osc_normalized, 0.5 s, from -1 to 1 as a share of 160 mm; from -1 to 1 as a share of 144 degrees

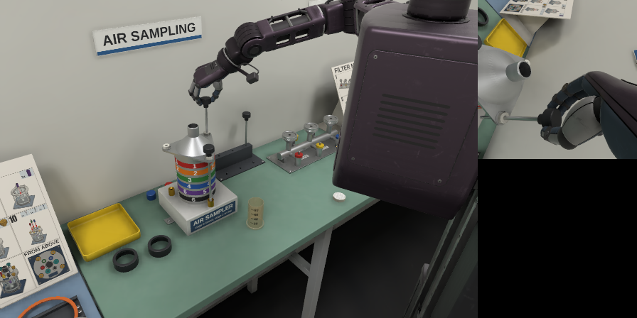R 537 -269 1101, 30 -29 -91, 71 71 1, 21, tips 13 21 104, 20 54 105, 5 55 105, -9 35 47, -18 35 43. Base. Camera 47 478 1487, 39 -75 -54, -88 -47 1

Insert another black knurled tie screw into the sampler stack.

[-0.002, 0.007, -0.291, 0.001, 0.001, 0.000, 0.85, 0.000, 0.000, 0.000, 0.000, 0.000, 0.000, 0.000, 0.000, 0.000, 0.000, 0.000, 0.000, 0.000, 0.000, 0.000, 0.000, 0.000, 0.000]
